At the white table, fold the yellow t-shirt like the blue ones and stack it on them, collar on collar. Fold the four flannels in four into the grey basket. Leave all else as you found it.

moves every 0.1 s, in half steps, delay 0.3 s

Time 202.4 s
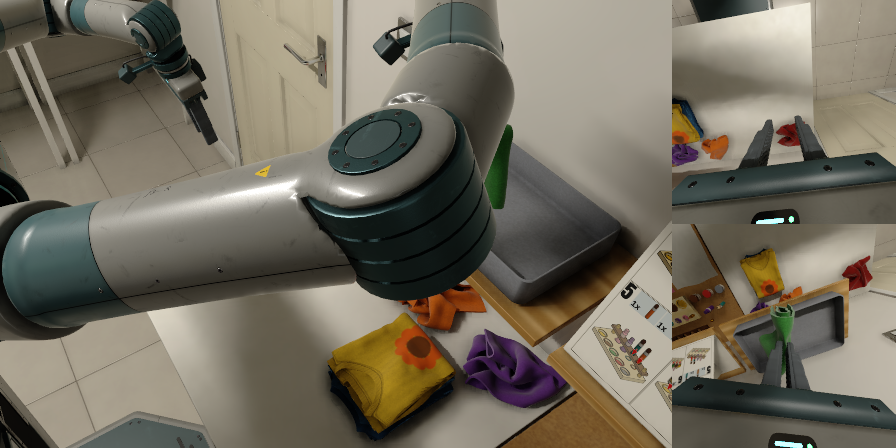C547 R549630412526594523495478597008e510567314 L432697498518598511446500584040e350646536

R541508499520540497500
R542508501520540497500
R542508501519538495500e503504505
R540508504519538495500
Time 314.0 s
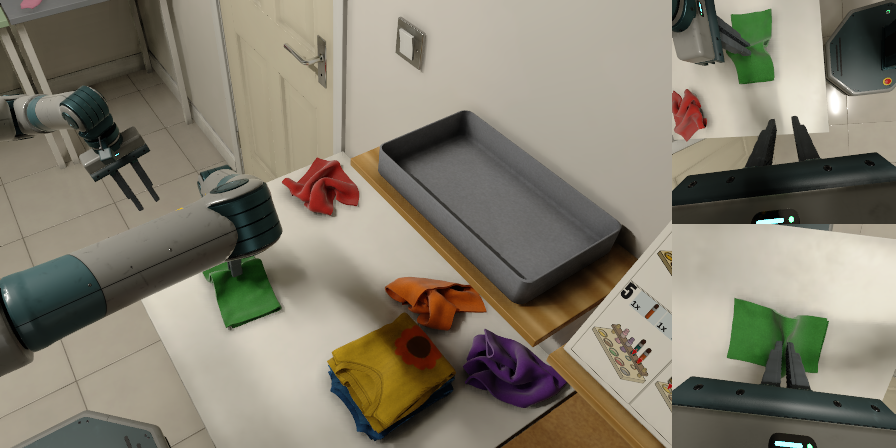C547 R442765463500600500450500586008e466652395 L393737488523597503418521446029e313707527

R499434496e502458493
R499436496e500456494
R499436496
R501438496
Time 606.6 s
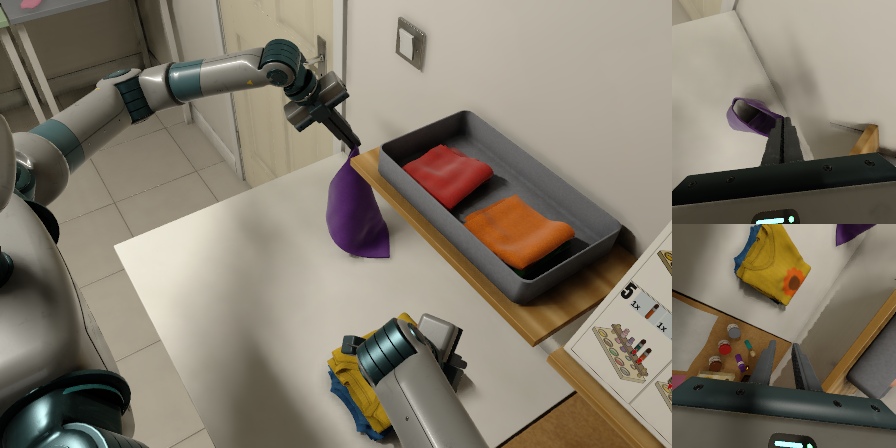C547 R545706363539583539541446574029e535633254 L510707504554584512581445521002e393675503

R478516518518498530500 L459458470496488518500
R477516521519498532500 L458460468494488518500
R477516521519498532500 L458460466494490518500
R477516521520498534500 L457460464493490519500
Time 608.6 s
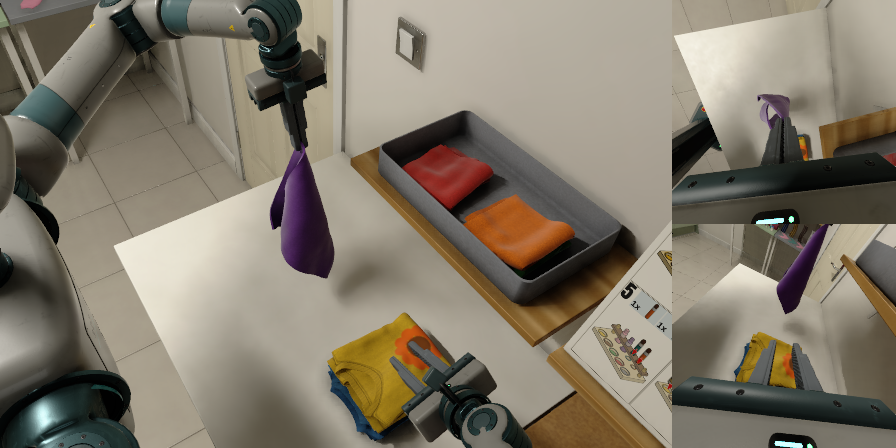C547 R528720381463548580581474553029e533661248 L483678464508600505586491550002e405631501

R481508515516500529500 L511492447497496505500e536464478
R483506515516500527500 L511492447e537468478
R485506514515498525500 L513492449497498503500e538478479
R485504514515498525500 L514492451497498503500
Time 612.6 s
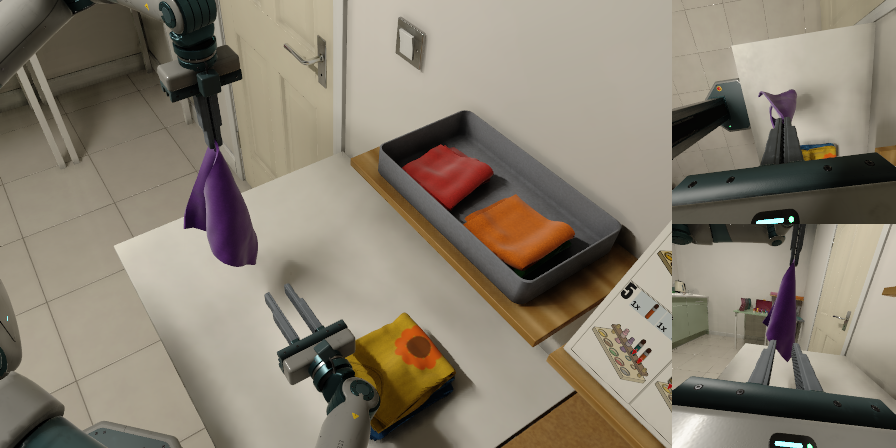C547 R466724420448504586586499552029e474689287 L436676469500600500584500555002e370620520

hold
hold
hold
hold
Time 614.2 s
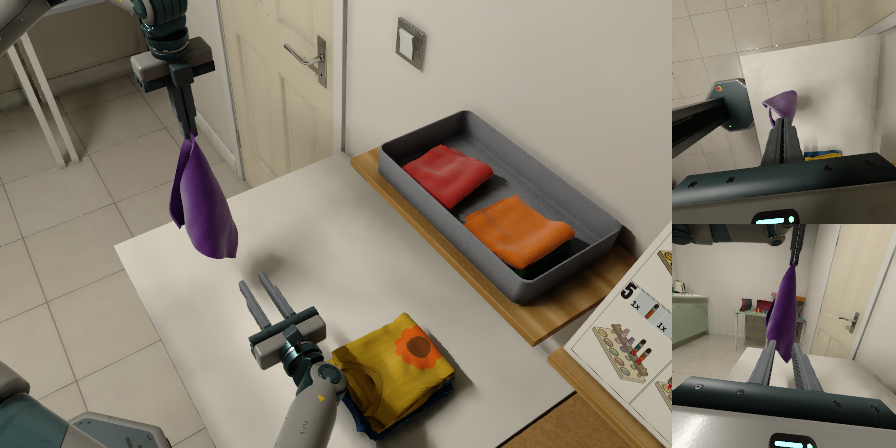C547 R460724423448503586586500552029e468689291 L430676472500600500584500555002e364620524

hold
hold
hold
hold
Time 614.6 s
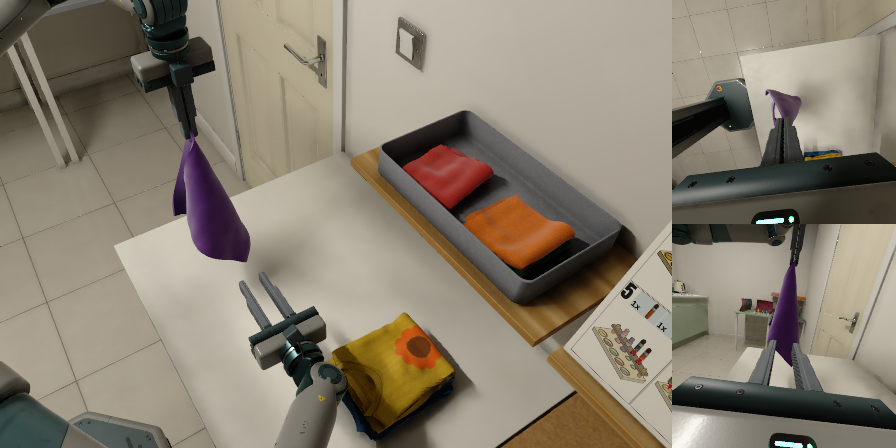C547 R460725423448503586586500552029e468689291 L430676472500600500584500555002e364620524

hold
hold
hold
hold
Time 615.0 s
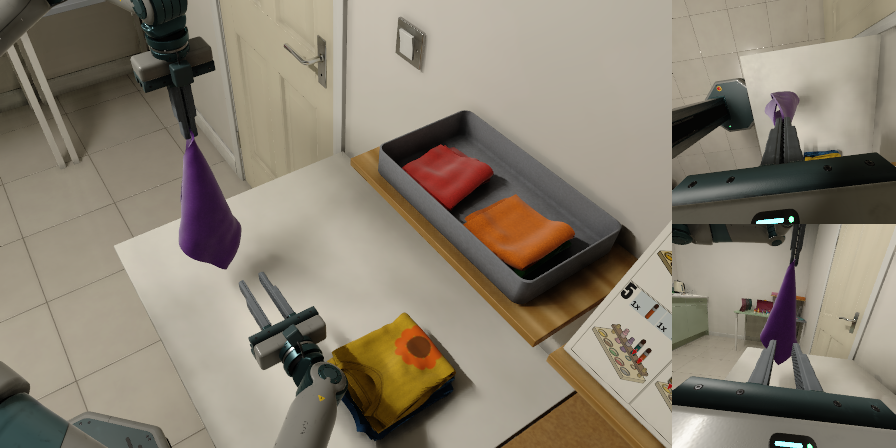C547 R460725423448503586586500552029e468689291 L430676472500600500584500555002e364620524

hold
hold
hold
hold
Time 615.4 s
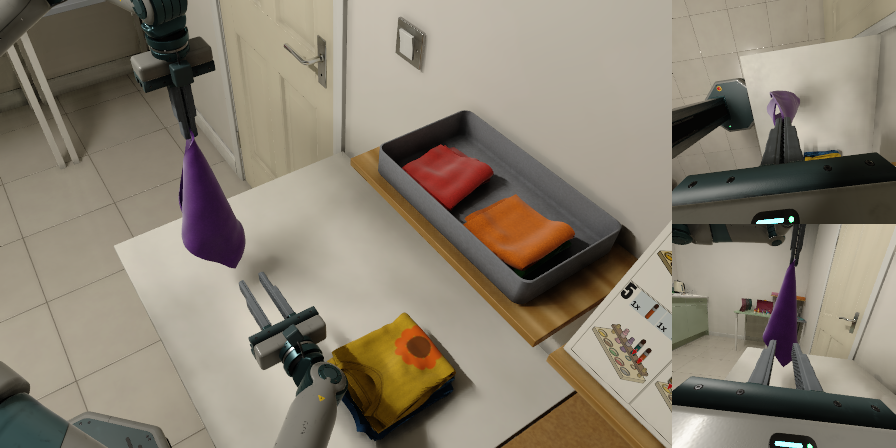C547 R460725423448503586586500552029e468689291 L430676472500600500584500555002e364620524

hold
hold
hold
hold
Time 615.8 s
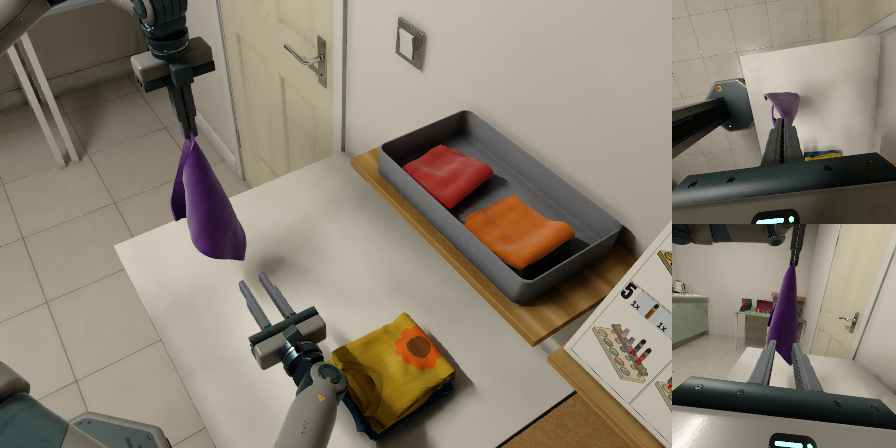C547 R460725423448503586586500552029e468689291 L430676472500600500584500555002e364620524

hold
hold
hold
hold
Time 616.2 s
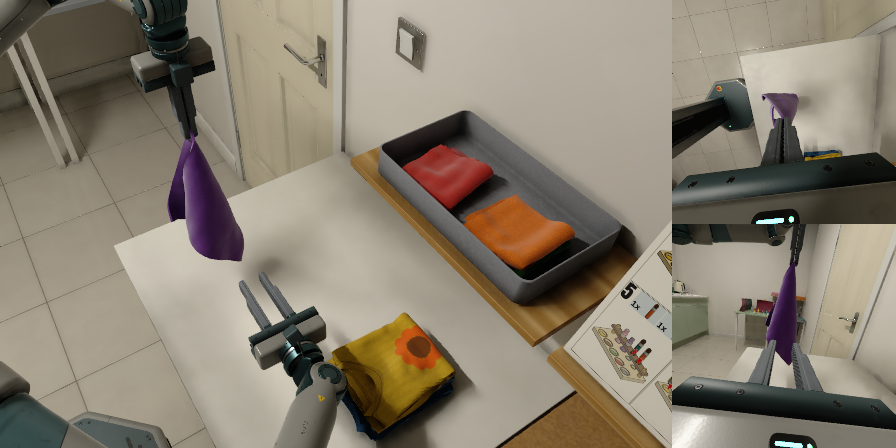C547 R460725423448503586586500552029e468689291 L430676472500600500584500555002e364620524

hold
hold
hold
hold
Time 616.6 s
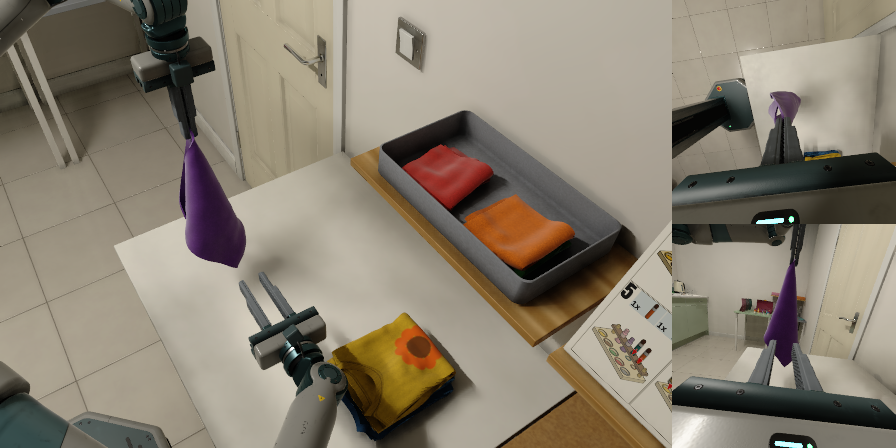C547 R460725423448503586586500552029e468689291 L430676472500600500584500555002e364620524

hold
hold
hold
hold
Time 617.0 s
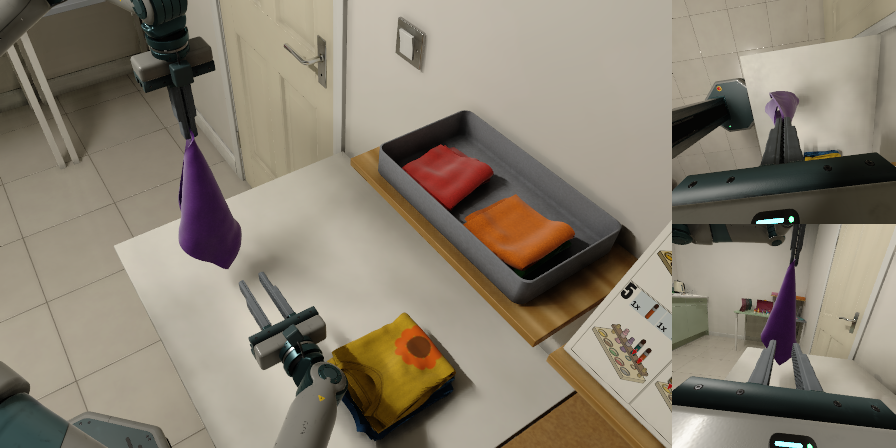C547 R460725423448503586586500552029e468689291 L430676472500600500584500555002e364620524

hold
hold
hold
hold
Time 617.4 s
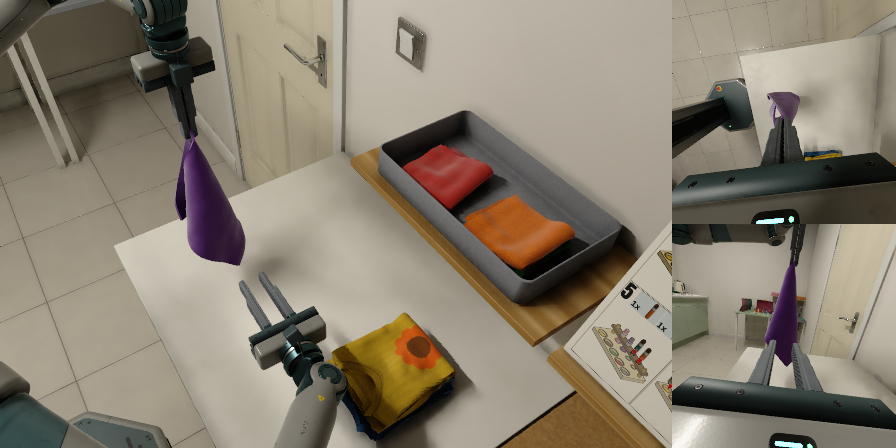C547 R460725423448503586586500552029e468689291 L430676472500600500584500555002e364620524

hold
hold
hold
hold
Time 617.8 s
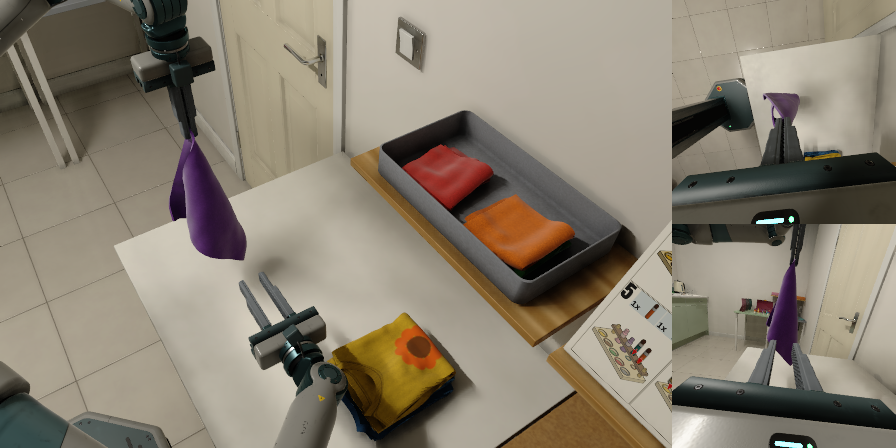C547 R460725423448503586586500552029e468689291 L430676472500600500584500555002e364620524

hold
hold
hold
hold
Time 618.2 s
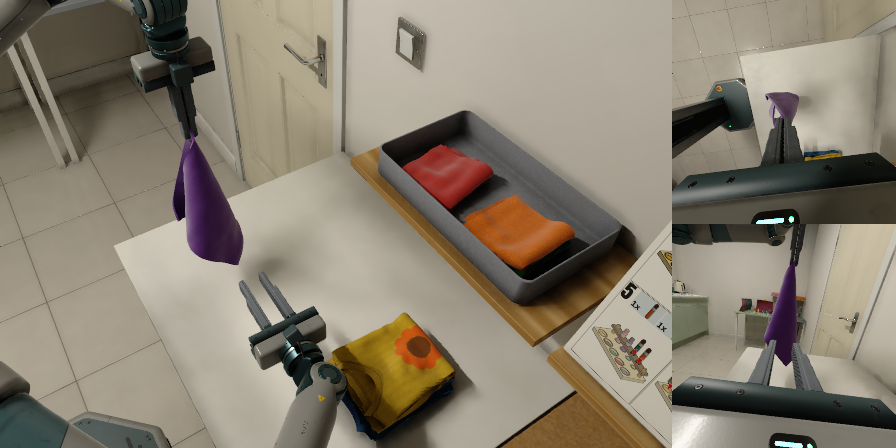C547 R460725423448503586586500552029e468689291 L430676472500600500584500555002e364620524

hold
hold
hold
hold
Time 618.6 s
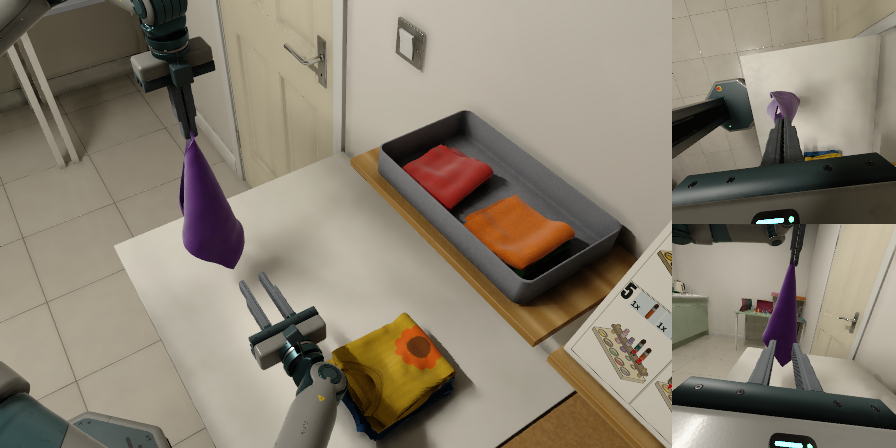C547 R460725423448503586586500552029e468689291 L430676472500600500584500555002e364620524

hold
hold
hold
hold
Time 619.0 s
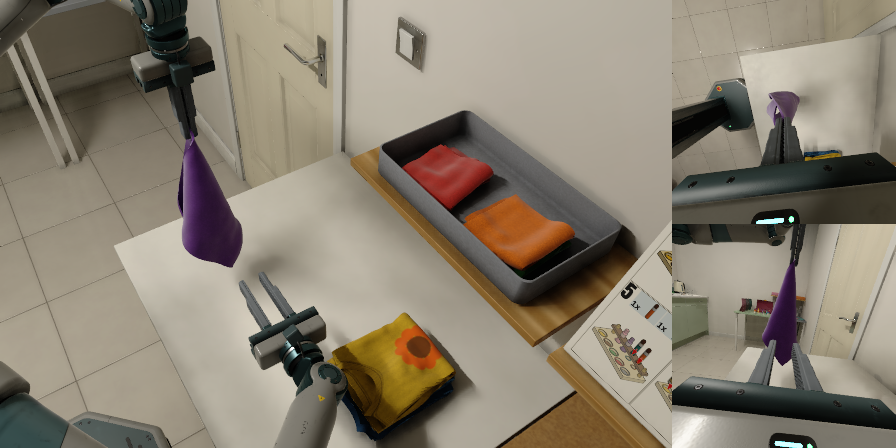C547 R460725423448503586586500552029e468689291 L430676472500600500584500555002e364620524

hold
hold
hold
hold
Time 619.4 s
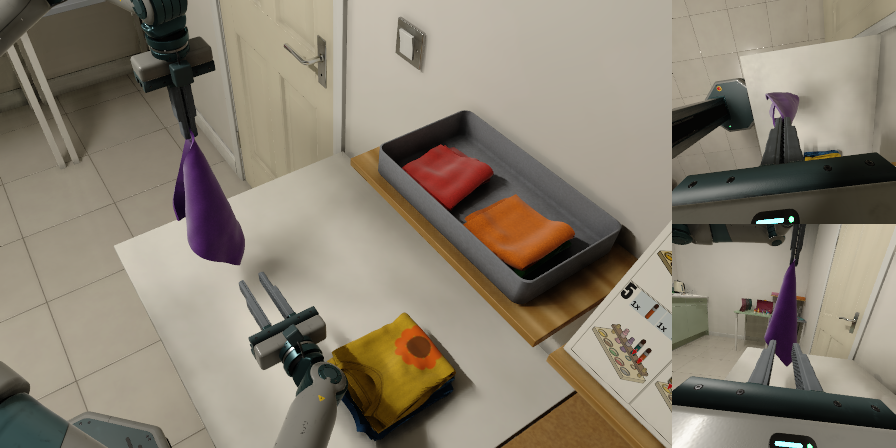C547 R460725423448503586586500552029e468689291 L430676472500600500584500555002e364620524

hold
hold
hold
hold
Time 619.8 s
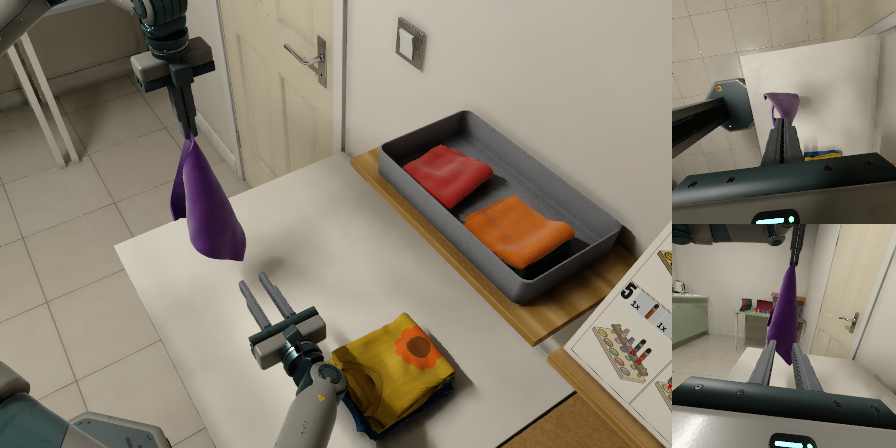C547 R460725423448503586586500552029e468689291 L430676472500600500584500555002e364620524

hold
hold
hold
hold
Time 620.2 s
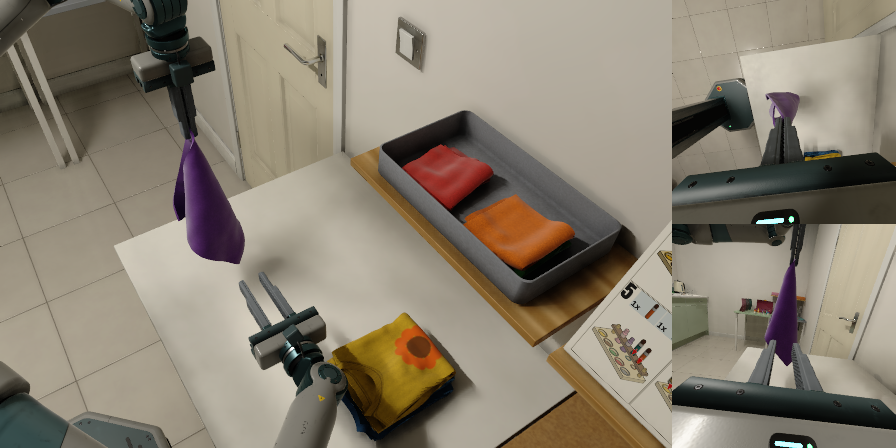C547 R460725423448503586586500552029e468689291 L430676472500600500584500555002e364620524

hold
hold
hold
hold
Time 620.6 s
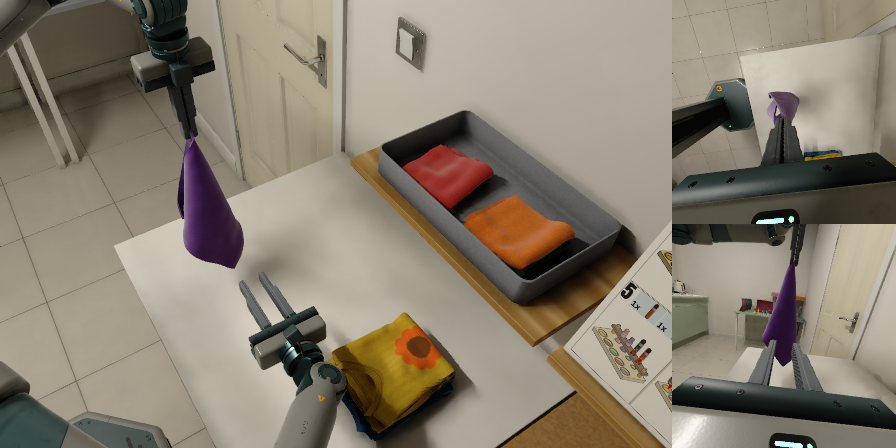C547 R460725423448503586586500552029e468689291 L430676472500600500584500555002e364620524

hold
hold
hold
hold
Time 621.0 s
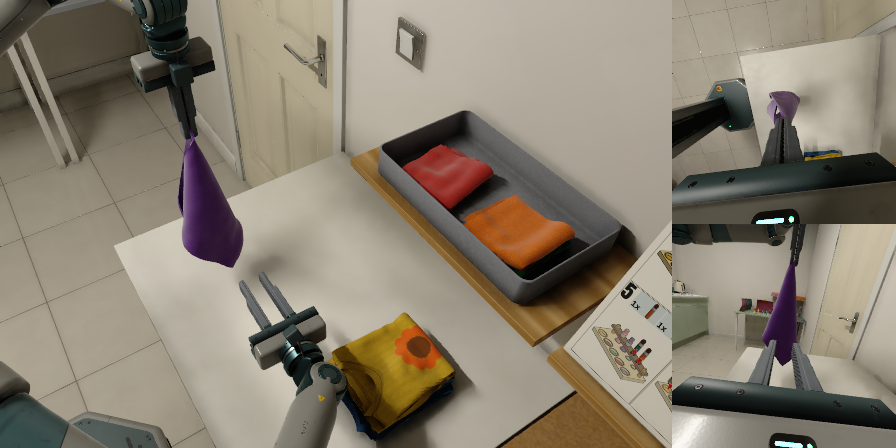C547 R460725423448503586586500552029e468689291 L430676472500600500584500555002e364620524

hold
hold
hold
hold
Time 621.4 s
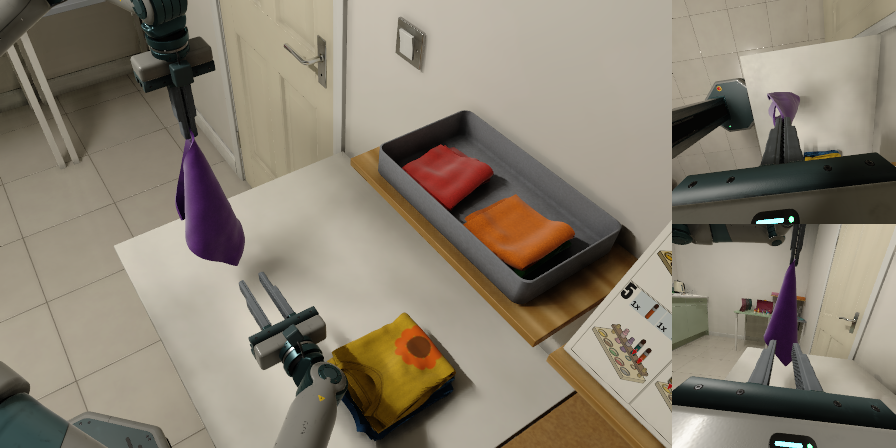C547 R460725423448503586586500552029e468689291 L430676472500600500584500555002e364620524

hold
hold
hold
hold
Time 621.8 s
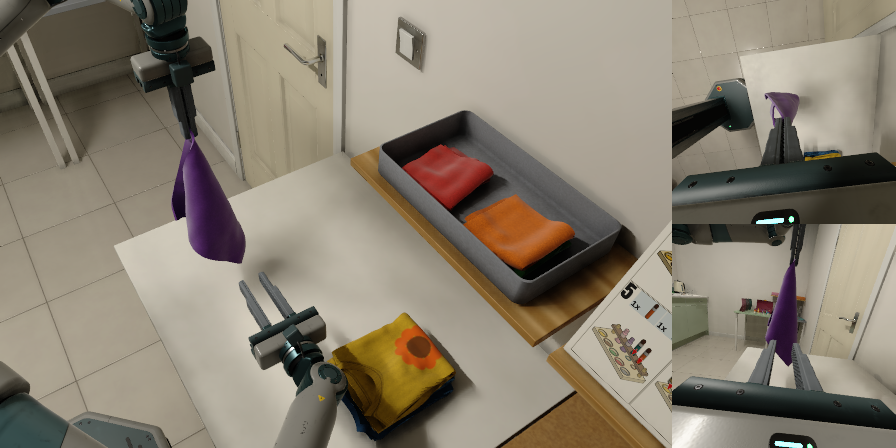C547 R460725423448503586586500552029e468689291 L430676472500600500584500555002e364620524

hold
hold
hold
hold
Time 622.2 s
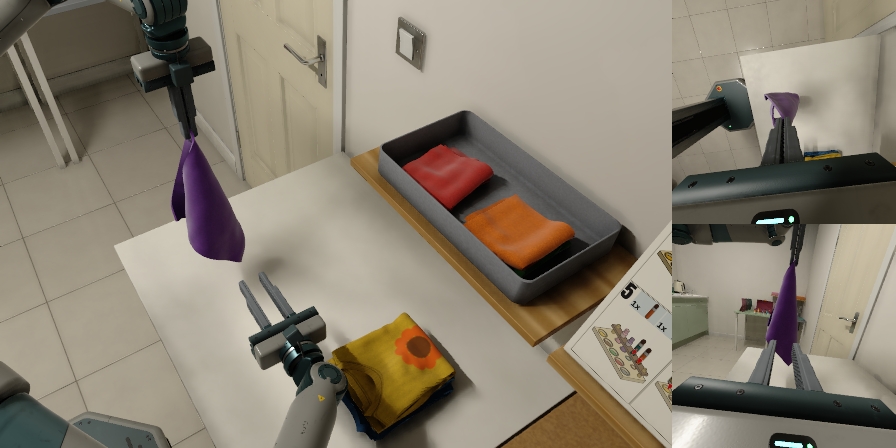C547 R460725423448503586586500552029e468689291 L430676472500600500584500555002e364620524

hold
hold
hold
hold
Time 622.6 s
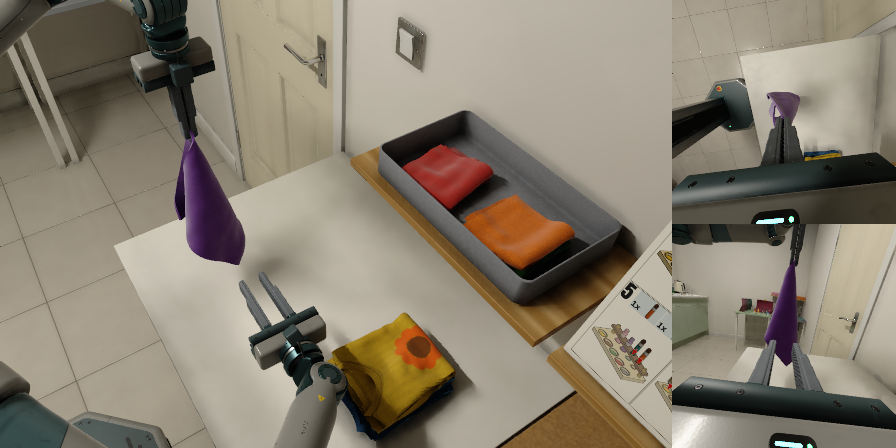C547 R460725423448503586586500552029e468689291 L430676472500600500584500555002e364620524

hold
hold
hold
hold
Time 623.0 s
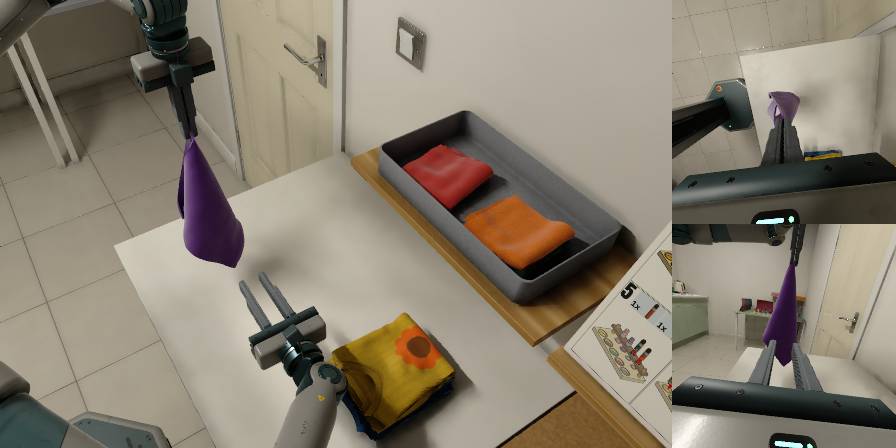C547 R460725423448503586586500552029e468689291 L430676472500600500584500555002e364620524

L496498501500502500500
L496498501500506500500
L496498501500508500500
L498498499500512500500
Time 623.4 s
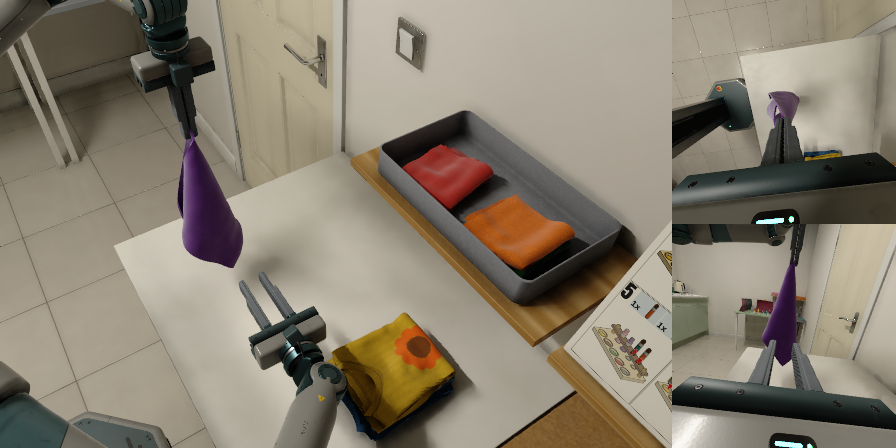C547 R460725423448503586586500552029e468689291 L430676472500600500584500554002e364620524

L498498499500514500500
L498498499500518500500
L496498501498522501500
L496498501498526501500
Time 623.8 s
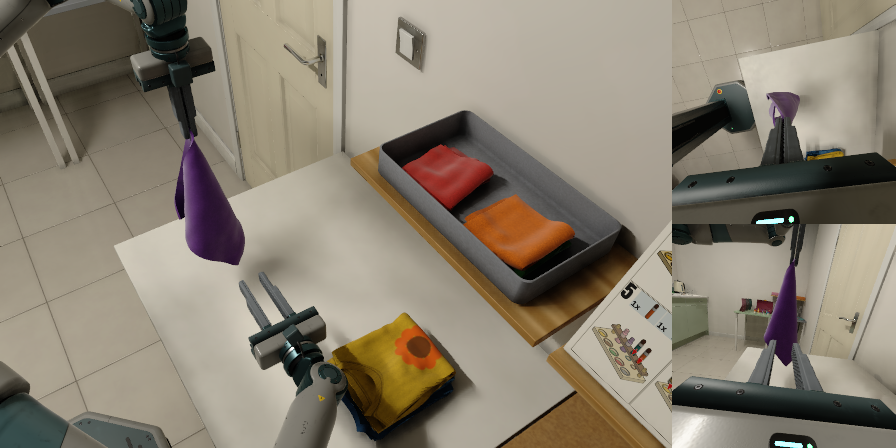C547 R460725423448503586586500552029e468689291 L430676472500600500588500548002e364620524

L496500501500530500500
L496500501500532500500
L498500499500536500500
L498498499500538500500
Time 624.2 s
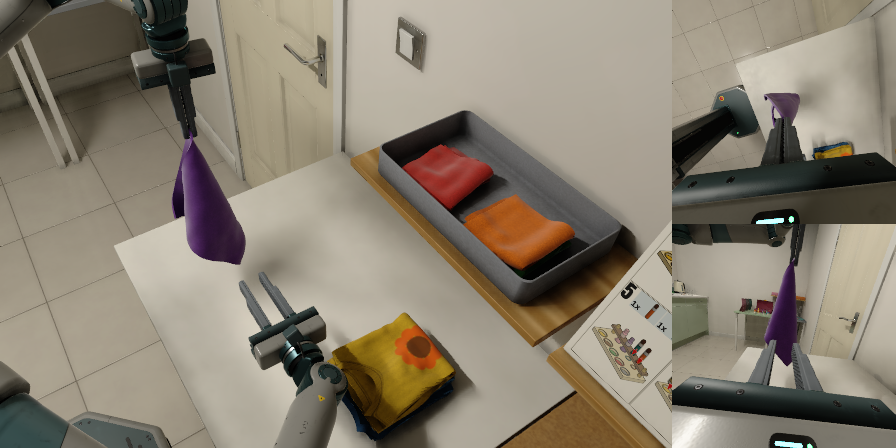C547 R460725423448503586586500552029e468689291 L430676472500600500593500537002e364621524

L498498499500542500500
L498498499500546500500
L496498501500548500500
L496498501500548500500
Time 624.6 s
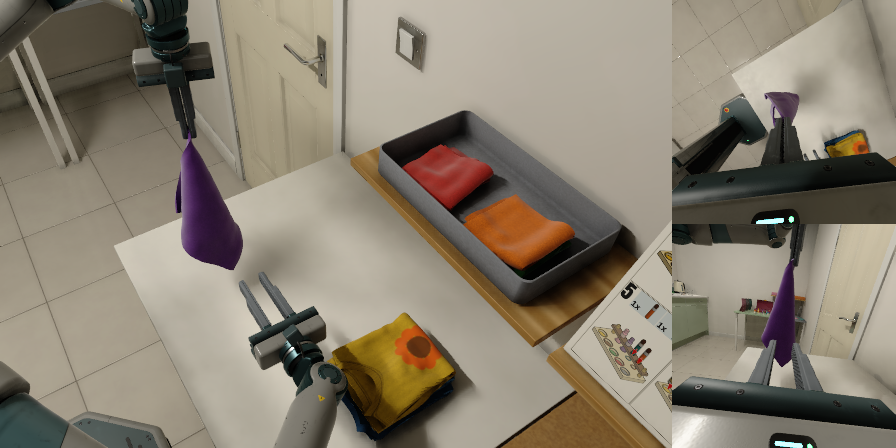C547 R460725423448503586586500552029e468689291 L431676472500600500599500516002e365623524

L496498501500548500500
L498498499499548498500
L498498499499548498500
L498498499500548500500
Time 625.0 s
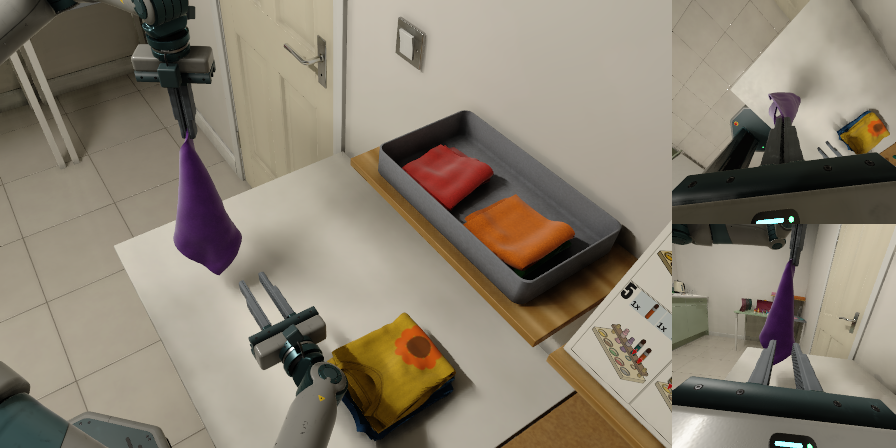C547 R460725423448503586586500552029e468689291 L431676472500600500599500485002e366624524

L496498501500548500500
L498498501500548500500
L498498501500548500500e501494498
L498498499500548500500e495480497
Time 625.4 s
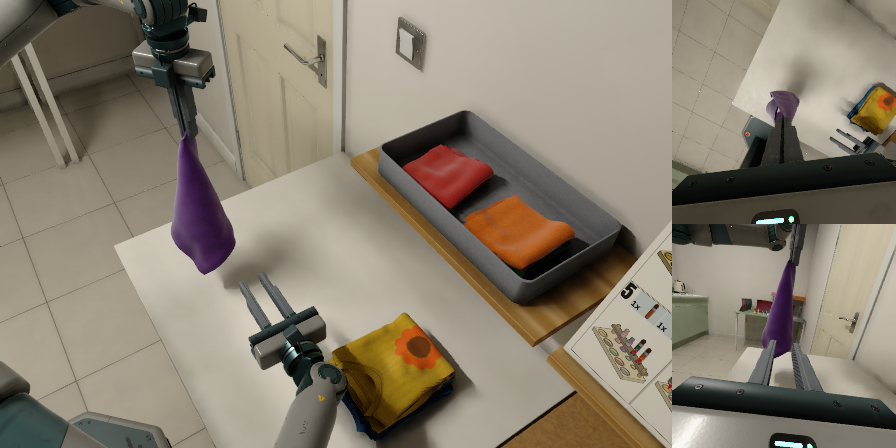C547 R460725423448503586586500552029e468689291 L431676472500600500593500462002e366626524

L496498499500548500500
L496498499499548498500
L496498499499548498500
L498498501500548500500
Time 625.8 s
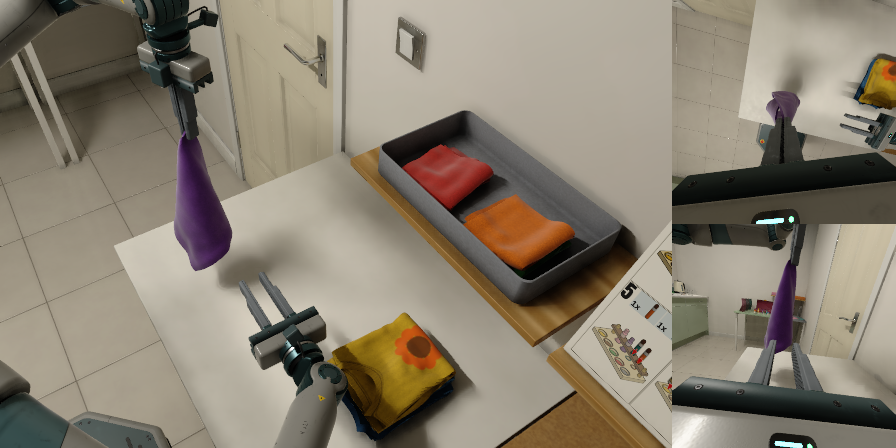C547 R460725423448503586586500552029e468689291 L431676471500600500576500436002e366624524

L498500501500548500500
L498500499500548500500
L496498499500548500500
L496496499500548500500e504504499
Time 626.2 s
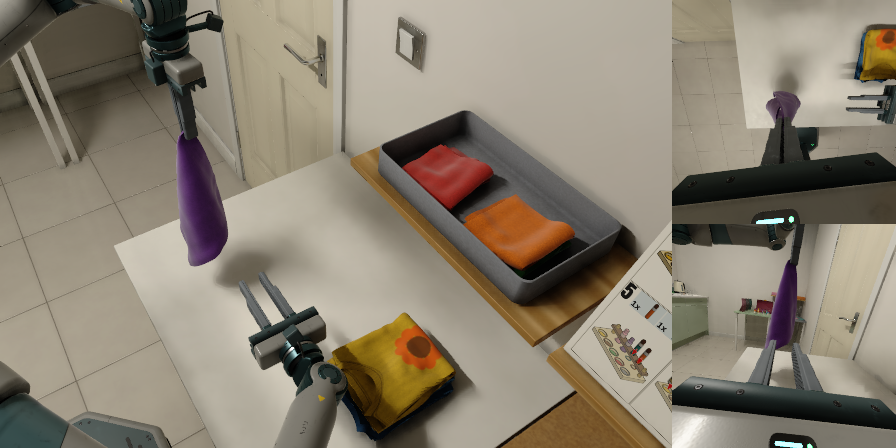C547 R460725423448503586586500552029e468689291 L431676471500600500559500419002e366626524

L496498501500548500500e499492498
L498498501500548500500e497480497
L498498501500548500500
L498498499500548500500
